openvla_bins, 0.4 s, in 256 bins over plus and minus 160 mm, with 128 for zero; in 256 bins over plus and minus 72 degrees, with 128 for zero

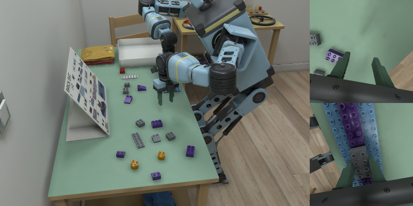R 77 -170 1716, 1 82 57, -99 8 -9, 31. L 52 -10 1419, 1 82 57, 89 -27 38, 48. Base. Camera 893, -1 -82 -57

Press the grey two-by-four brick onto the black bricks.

128 130 129 128 128 128 0 128 128 128 128 128 128 112 128 128 128
